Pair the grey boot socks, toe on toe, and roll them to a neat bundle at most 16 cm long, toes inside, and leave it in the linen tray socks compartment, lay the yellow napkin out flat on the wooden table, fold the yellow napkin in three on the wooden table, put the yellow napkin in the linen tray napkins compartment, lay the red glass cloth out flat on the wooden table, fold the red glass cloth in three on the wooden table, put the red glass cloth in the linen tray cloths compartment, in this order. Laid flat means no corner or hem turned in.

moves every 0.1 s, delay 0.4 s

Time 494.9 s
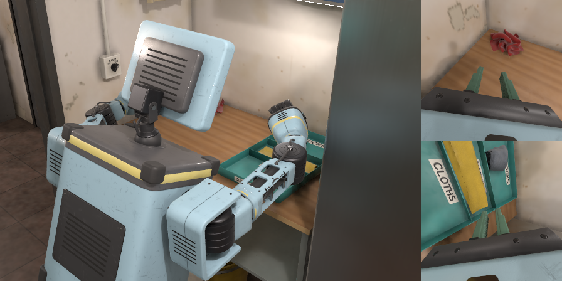C528 R581698629541575552549434556017e551661523 L448698731519556581593515467038e395675623

L488500504
L496500501500499500497
hold
hold
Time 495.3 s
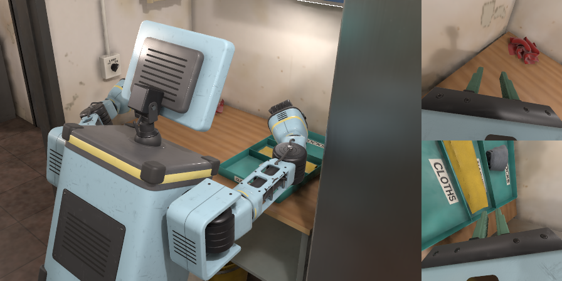C528 R581698629541575552549434556017e551661523 L432698736513557581598503482038e391675622

hold
hold
B500501499
B499503498
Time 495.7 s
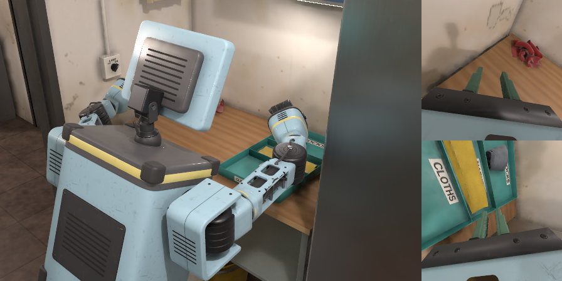C528 R581698629541575552549434556017e551661523 L428698737511557581599500486040e391674622

R500500501 B498506496
B498506496
hold
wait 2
L501499500 B500500500
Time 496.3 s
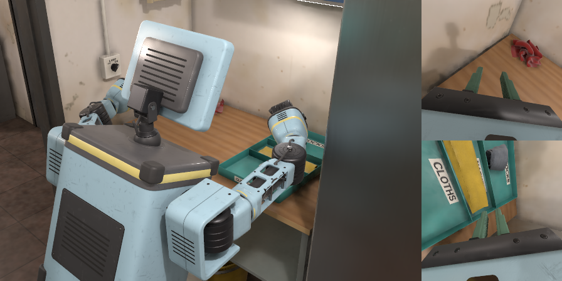C528 R581698629541575552550434556017e550661523 L428698738512557581599500485040e390674623

B500501499
B500502499
B500502499
B499503498
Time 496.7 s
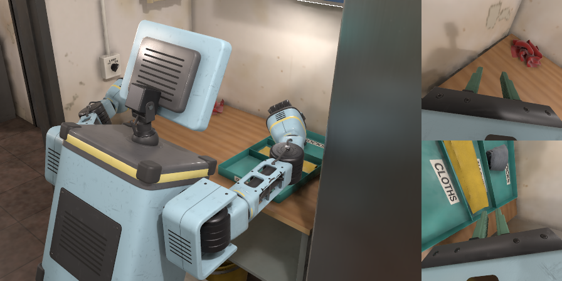C528 R580698629541575552550434556017e549661523 L428698738512557581599500485040e390674624

hold
B499503498
B499503498
B499504497
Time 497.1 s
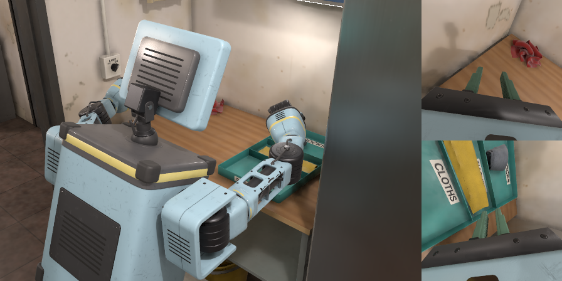C528 R580698629542575552550434556017e549661524 L428698739512557581599500485040e390674624

B499504497
B499504497
B499504498
B499504498
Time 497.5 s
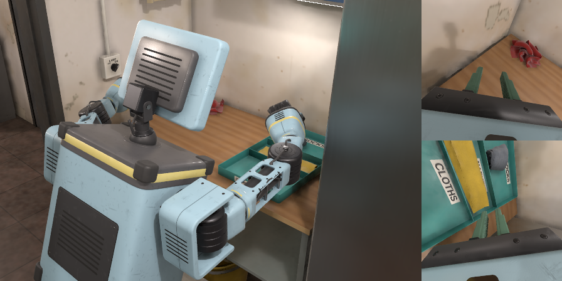C528 R579698628542575552550434555017e548661523 L429698739513557581599500484040e390674625

B499504497
B499505496
B499505496
B499505497
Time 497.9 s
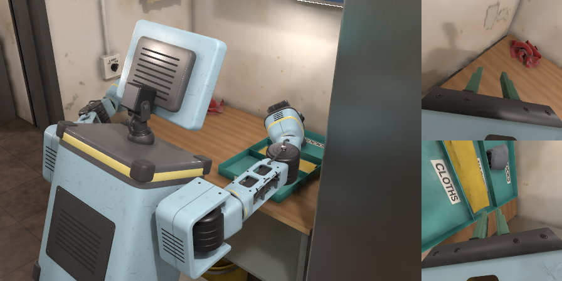C528 R579698628542575551551434555017e546661523 L429698740513557581599500483040e389674626

B498505497
B498505496
B499505496
B499505497
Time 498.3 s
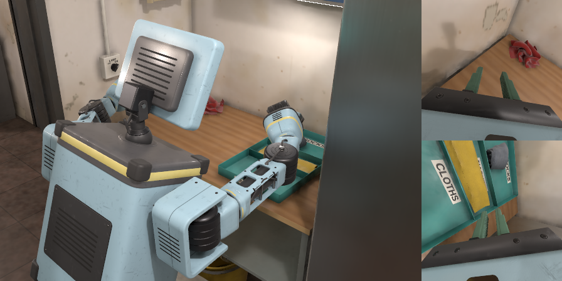C528 R579698627543575551551434554017e545661523 L430698741514557581598500482040e389674628

B499506497
B498506496
B498505496
B499505496
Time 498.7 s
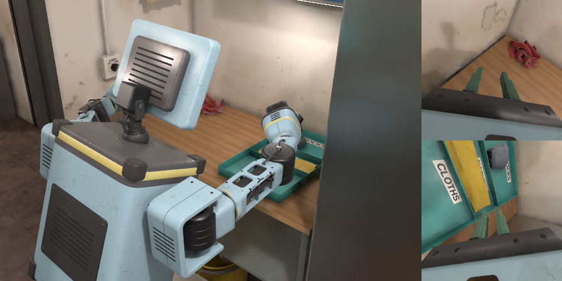C528 R578698627543575550552434554017e543661523 L430698742515557581598500481040e388674629

B499505497
B499505497
B499505497
B499504497
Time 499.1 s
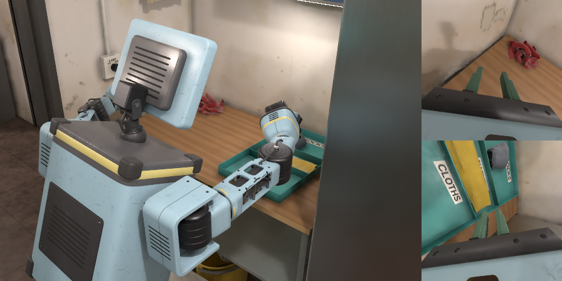C528 R577698627544575550553434553017e541661523 L431698743516557580598500480040e387674631

B500500500
hold
hold
hold
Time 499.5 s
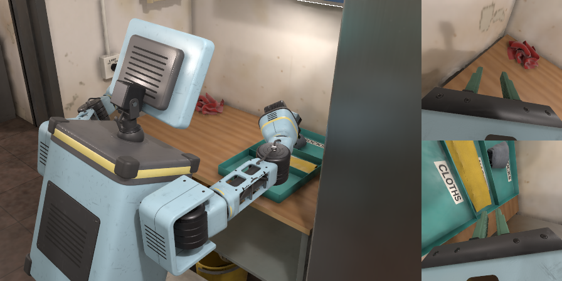C528 R576698626544575549553434553017e539661523 L431698745517557580598500479040e387674632

hold
hold
hold
hold
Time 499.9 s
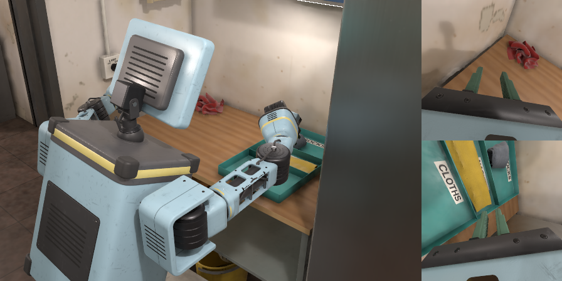C528 R577698626544575549553434553017e539661523 L432698744517557580598500479040e387674632

hold
hold
hold
hold
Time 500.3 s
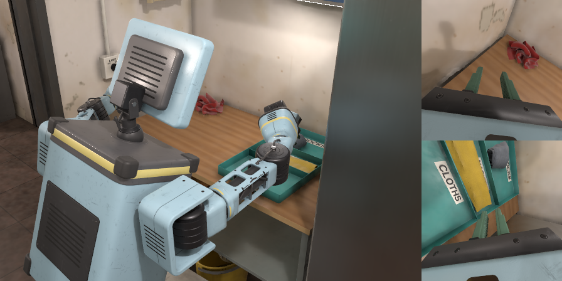C528 R576698626544575549553434553017e539661523 L432698745517557580598500479040e387674632

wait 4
B500499501
B501497502
B502495503
B501495503
B499501500
B493504497
B482505494
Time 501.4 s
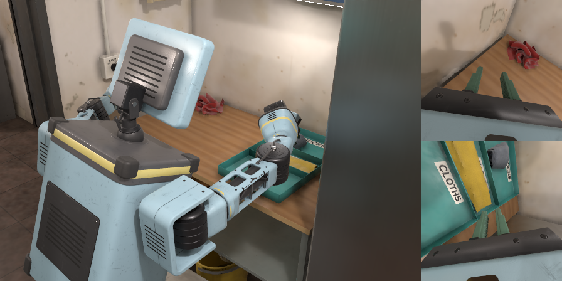C528 R576698626544575550553434553017e540661523 L431698744517557580598500479040e387674632

B474505493
B476504494
hold
B497503497
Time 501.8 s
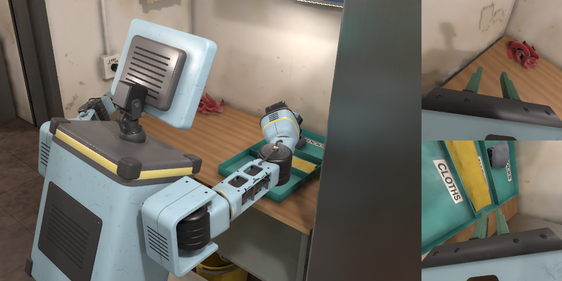C528 R577698626544575549553434553017e540661522 L432698744517557580598500480040e386674631

B499508492
B495513487
B492518483
B489523479
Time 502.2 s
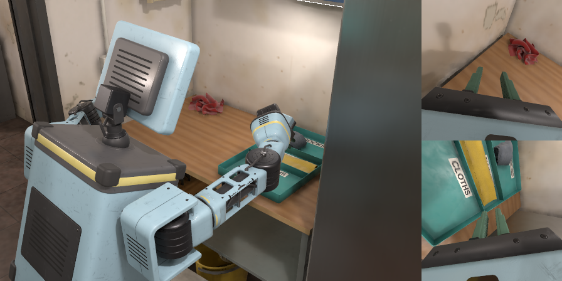C528 R570696617545574549553433552017e533661515 L426697737518557580598500478040e381674627

B487527475
B486530471
B485533468
B484535467
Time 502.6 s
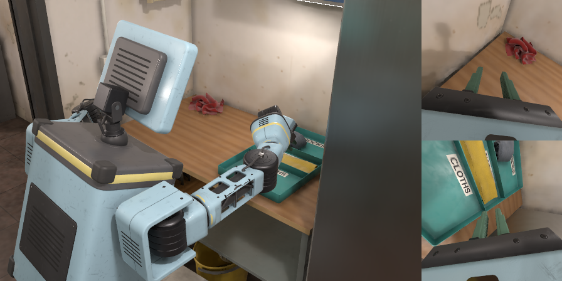C528 R571698616546575548555434551017e528661514 L431699740520558579597500475040e381674630

B483536466
B483537465
B484537465
B485536467
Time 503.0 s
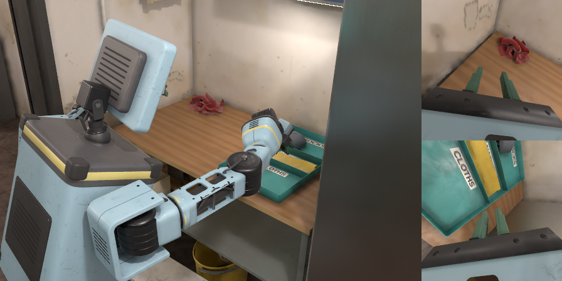C528 R567698607551575543560434545017e517661509 L439698743527557577594500466040e380674638

B485533468
B486530471
B487527474
B489524477
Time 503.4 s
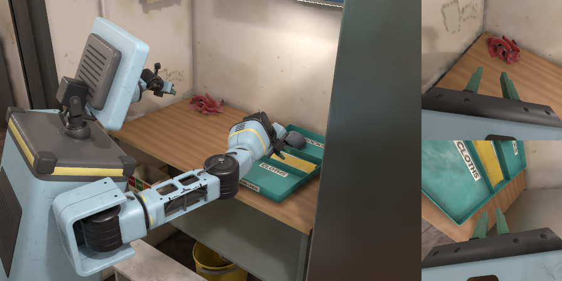C528 R562698597555575538564434538017e502661506 L449698747535557574590500457040e379674648

B491520481
B493515486
B496509491
B498504496
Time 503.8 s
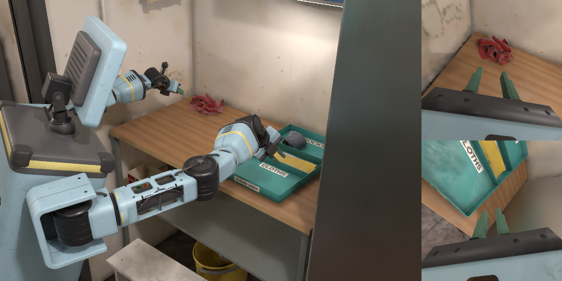C528 R557698590558575533567433533017e489661504 L458698749542557570586500449040e379674657

B498503497
B496507493
B492513487
B488519481
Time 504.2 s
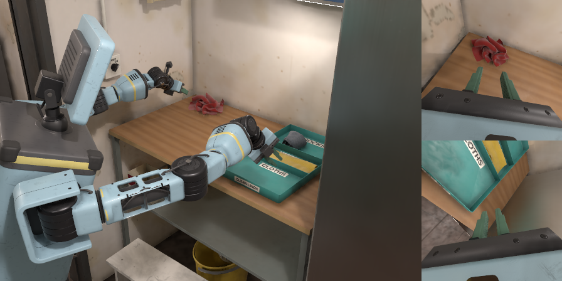C528 R554698587559575530569434530017e482661504 L462698750545557568584500445040e380674662

B485525475
B482529471
B481532467
B480535465
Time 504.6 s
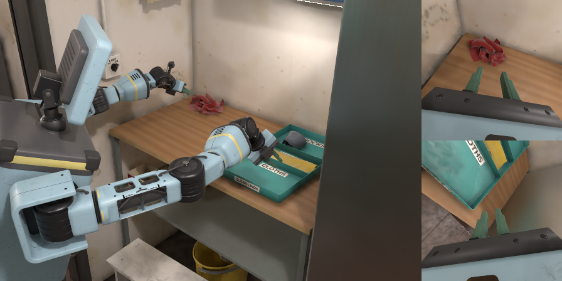C528 R554698584560575529569434528017e479661503 L465698749546557568583500444040e380674663

B479536464
B478536464
B479535465
B481533466
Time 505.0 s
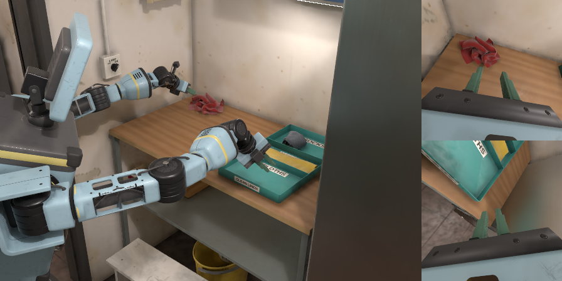C528 R547698577562575524571434523017e465661502 L471698748551557564578500437040e381674670

B482530469
B484526474
B487521479
B490516484
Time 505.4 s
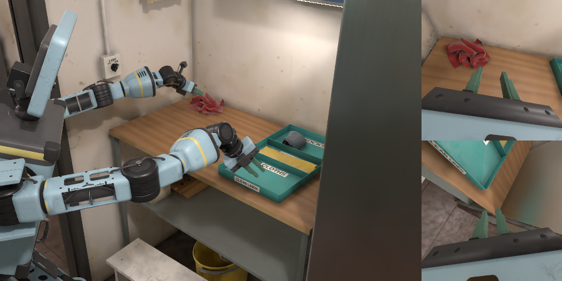C528 R536698567565575516573433514017e448661502 L482698747559557557570500428040e382674679

B494510489
B498504495
hold
hold
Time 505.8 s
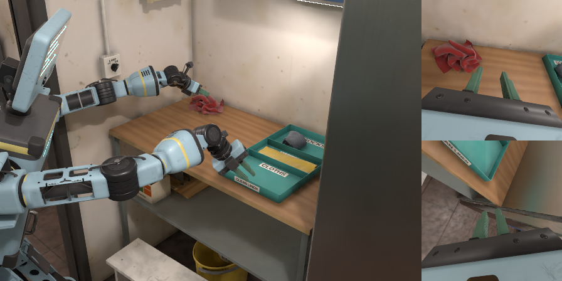C528 R528698562566575511574433508017e435661504 L489698745563557552563500423040e384674685

hold
hold
hold
hold
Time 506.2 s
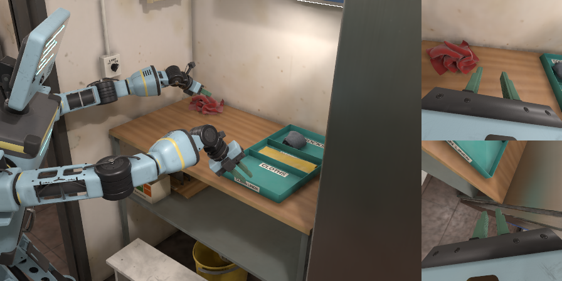C528 R527698560566575509574434506017e432661504 L491698744564557551562500421040e385674686

hold
L499500501
L497500502 B500500499
L495500504500499500500 B500500497
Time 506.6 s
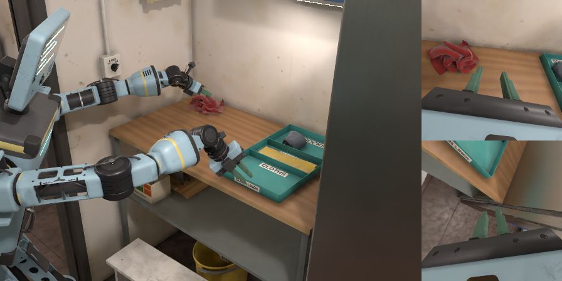C528 R527698560566575509574434506017e432661504 L491698744564557551562500421040e385674686

L493500505 B500501494
L491500507500499500500 B500501492
L488500509500498500500 B501501491
L485500511500497500500 B501501489
L483500512500497500500 B500502487
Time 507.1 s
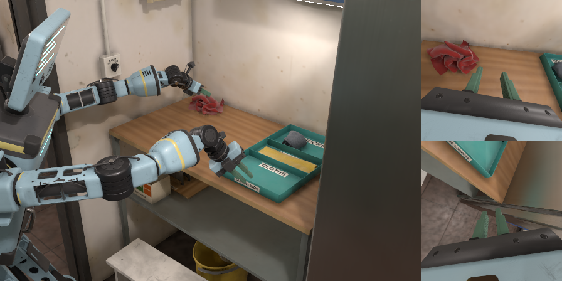C528 R527698559566575509575434506017e432661504 L491698744564557551562500422040e384674687

L481500514500497500500 B500502486
L478500516500497500500 B500502485
L477500517500497500500 B501502483
L476501518500497500500 B501502481
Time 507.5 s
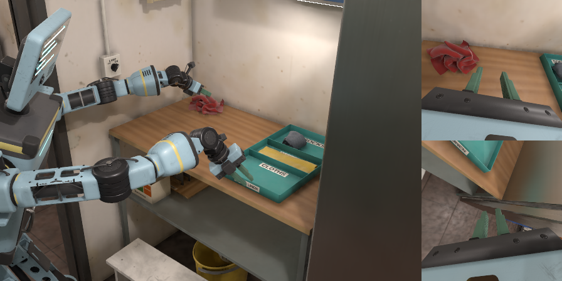C528 R527698555566575508575434504017e431661502 L491698744564557551562500422040e384675689

L475500519500496500500 B501502480
L473500520500496500500 B501503480
L471499521500496500500 B500503479
L470500523499495500500 B500503477
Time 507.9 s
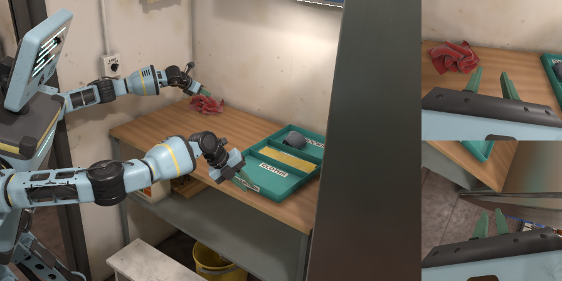C528 R526698546566575504575434500017e428661498 L490698744564557551562500422040e382675692

L469500523500495500500 B501503477
L469500522500496500500 B501503477
L469501523500496500500 B501502476
L468500524500495500500 B501502475
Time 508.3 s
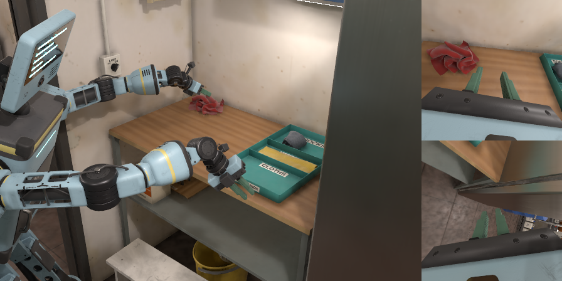C528 R526698535567575500575434496017e424661493 L491698744564557551562500421040e381674695

L467500523500495501500 B501503476
L468500522500495501500 B501503476
L469501524500495500500 B501503477
L470501523500496500500 B500503477
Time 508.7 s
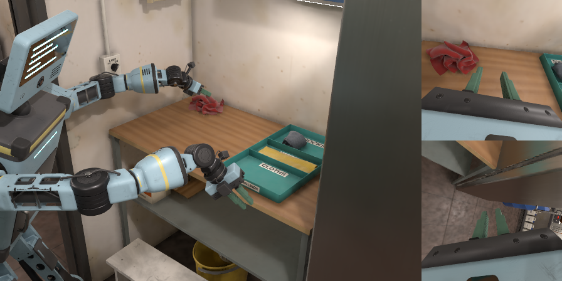C528 R524698524566575496574434491017e420661488 L491698744565557551562500421040e380672698

L470500522500496500500 B500503477
L470499521499496500500 B501503478
L472500520499496500500 B501503479
L475500519500496500500 B501502480
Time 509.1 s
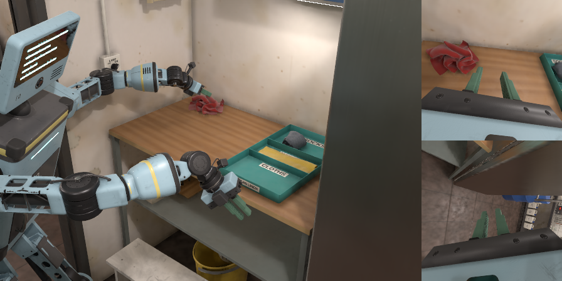C528 R521698509566575491573434485017e415661483 L491698744564557551562500422040e380667700

L476500518500496500500 B501502481
L476499517500496500500e482493503 B500502483
L478500516500497501500 B500502484
L481500515500497501500 B500502485
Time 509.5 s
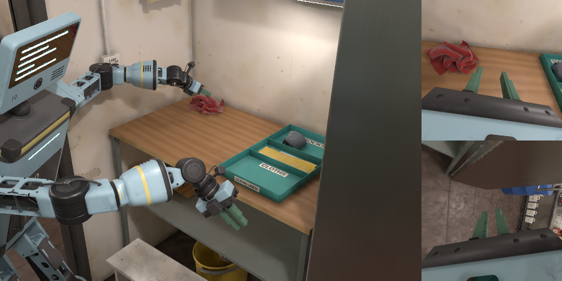C528 R518698499565575487572433481017e410661478 L491698744565557550562500421040e380661701

L484500512500497500500 B501502487
L486501510500498500500 B501501489
L487500510500498500500 B500501491
L489500507 B500501492
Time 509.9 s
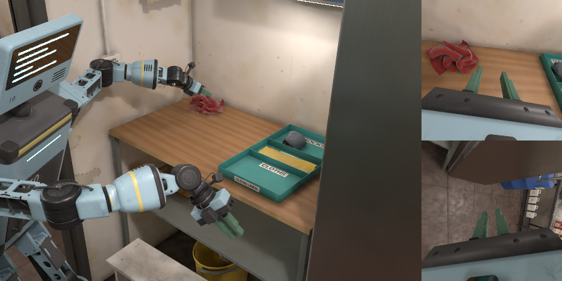C528 R514698488564575483571434476017e406662475 L491698743564557551562500421040e381658700

L492500506500499500500 B500501494
L496500504 B500500496
L498500502
hold
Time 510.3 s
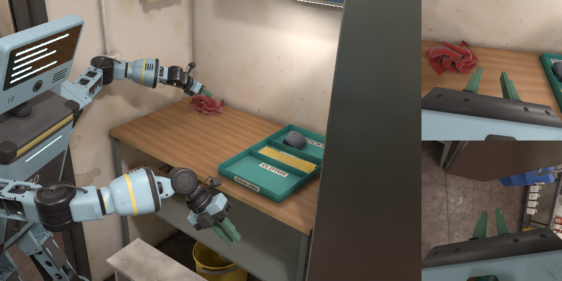C528 R512698483563575480570434474017e403662473 L492698743564557551562500421040e382655700

L499500500
hold
hold
hold
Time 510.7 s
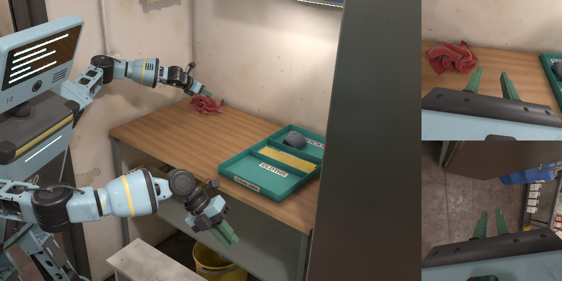C528 R511698481563575479570434473017e402662472 L492698743565557550561500421040e382654700

hold
L496502506500499500500
L492504512501498499503
L488506520501497499500
L484507525501496499495
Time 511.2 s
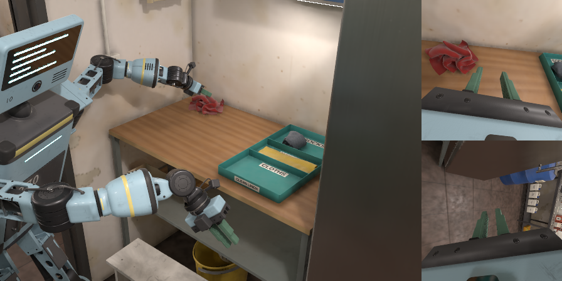C528 R511698481563575479570434473017e402662472 L491698743565557550561500421040e382654700

L481509530501495499500
L480510533502494498497
L479509535502494498500
L479509534501494498500
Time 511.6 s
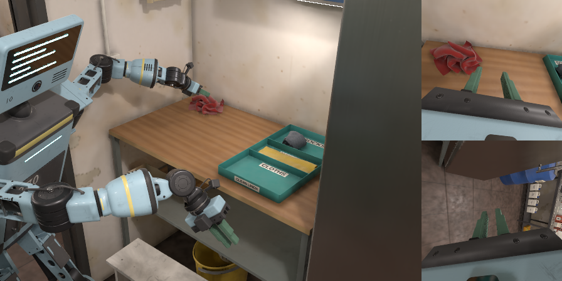C528 R511698481563575480570434473017e402662472 L489699747564556552563500422043e380653700

L478509534501494499500
L479509533502495499496
L481509531502495498500
L483508528501495498500
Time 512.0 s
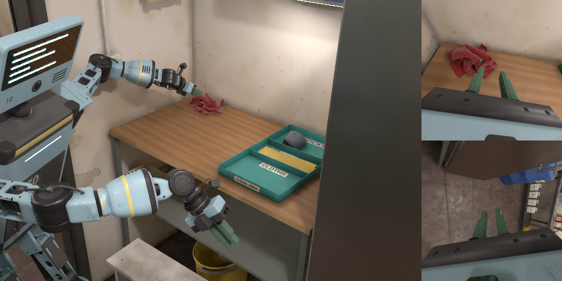C528 R511698481563575480570434473017e402662472 L480704762560554559570500428035e379653700

L486507522501496499500
L490505515501497500500
L495502507
hold
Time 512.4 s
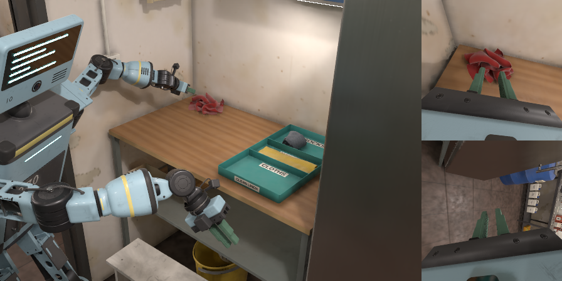C528 R511698481563575480570434473017e402662472 L471707775557551564575500433031e379654700

hold
L500500500
R500501500 L500501500
R500510500500500501500e502507498 L500507500e502506499
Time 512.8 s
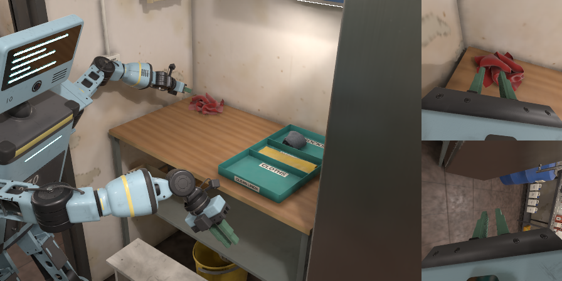C528 R511698481563575479570434473017e402662472 L466710783554550568578500438031e380656700

R500522500e503518494 L500516500500500501500e504512498
R500529500e504524490 L501523500e506517497
R501523500e503522490 L500524500e505519498
R500519500e503521491 L499521500e502519498
R500514500e502519491 L500517500e500519498
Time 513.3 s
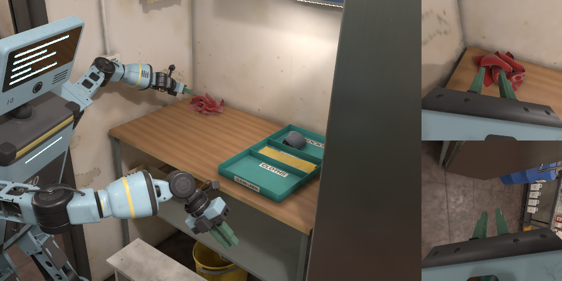C528 R511699481563575480570434473017e402663472 L466711783554550568578500438031e381657700

R500511500e502518492 L501516500e500519498
R500504500500500499500e501514494 L501510500500500499500e499514499
R500497500
L499499500
